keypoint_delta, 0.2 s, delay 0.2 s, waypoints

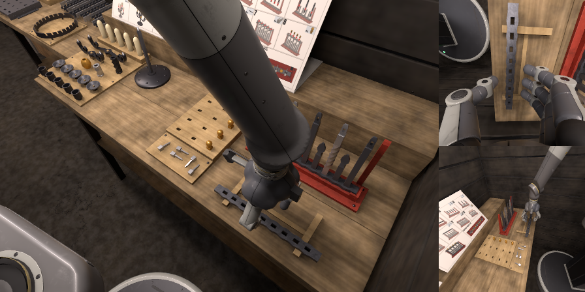R 70 577 271, 3 100 4, 63 -5 77, 48, tips 0 -40 176, 30 31 178, 0 31 178, -30 32 178. Base. Camera 668, -5 79 62, 100 6 0

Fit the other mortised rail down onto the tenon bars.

R500521498510500510493501490t500506500i500499500m500500500r500498500 B500500500
